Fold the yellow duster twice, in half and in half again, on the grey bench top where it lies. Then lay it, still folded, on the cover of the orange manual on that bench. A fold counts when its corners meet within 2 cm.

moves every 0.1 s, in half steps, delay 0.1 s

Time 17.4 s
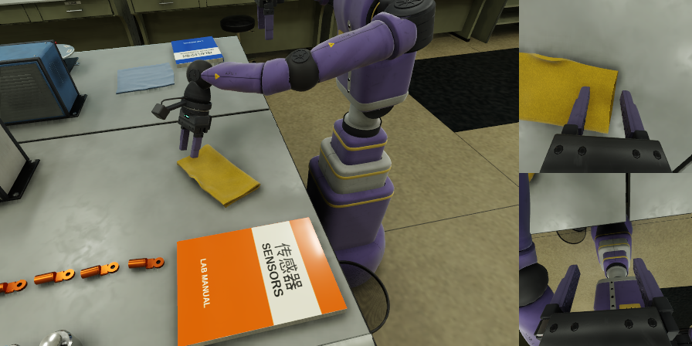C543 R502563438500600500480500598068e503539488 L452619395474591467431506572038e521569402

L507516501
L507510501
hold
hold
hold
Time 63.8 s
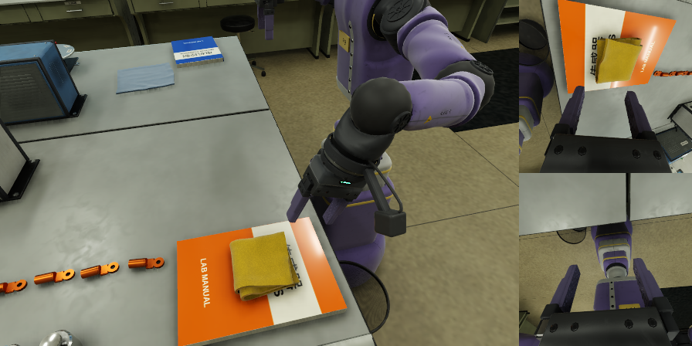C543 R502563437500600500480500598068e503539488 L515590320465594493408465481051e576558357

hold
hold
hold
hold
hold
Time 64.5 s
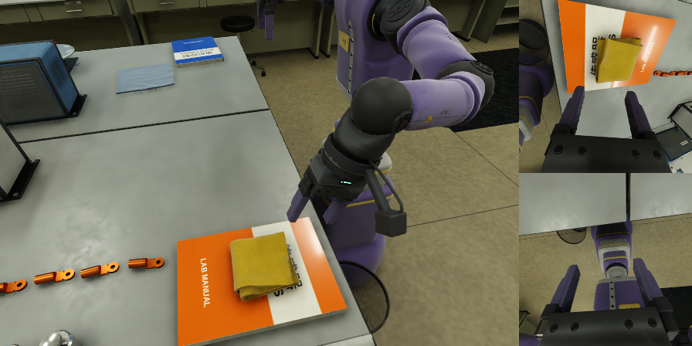C543 R502563437500600500480500598068e503539488 L515590320465594493408465481051e576558357

done
